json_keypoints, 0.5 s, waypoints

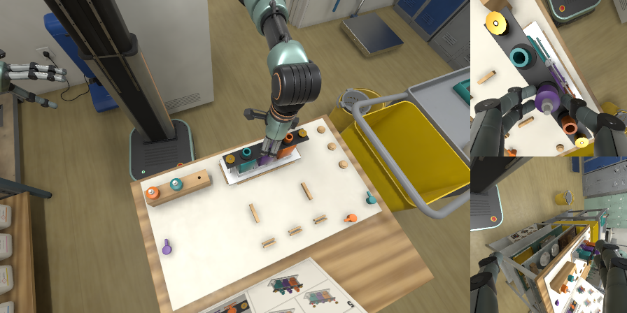R 188 -76 196, -3 76 -65, 1 65 76, 126, tips 0 -75 146, 12 74 147, -12 74 147. L 420 491 159, 0 0 -100, -91 41 0, 35, tips 0 26 145, 12 -25 146, -12 -25 146. Base. Camera 660 321 692, -37 11 -92, 18 98 5
{"right": {"points": [192.0, -166.4, 274.2, 187.3, -123.4, 140.5, 188.7, -27.9, 251.1], "thumb": [0.0, -74.9, 145.6], "index": [11.5, 73.7, 146.7], "middle": [-11.5, 73.7, 146.7]}, "left": {"points": [420.4, 491.0, 279.1, 395.3, 502.3, 159.1, 445.1, 479.8, 159.0], "thumb": [0.0, 26.5, 145.2], "index": [11.5, -25.3, 146.2], "middle": [-11.5, -25.2, 146.1]}, "base": [0.0, 0.0, 0.000]}

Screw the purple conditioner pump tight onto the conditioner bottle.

{"right": {"points": [192.1, -166.4, 274.1, 187.5, -123.4, 140.5, 188.8, -27.9, 251.0], "index": [11.5, 73.6, 146.8], "middle": [-11.5, 73.6, 146.8]}, "left": {"points": [420.8, 490.6, 279.1, 399.8, 472.5, 159.3, 441.1, 507.7, 159.0], "thumb": [0.0, 26.6, 145.2], "index": [11.5, -25.1, 146.1], "middle": [-11.5, -25.0, 146.1]}, "base": [-0.1, 0.0, 0.000]}
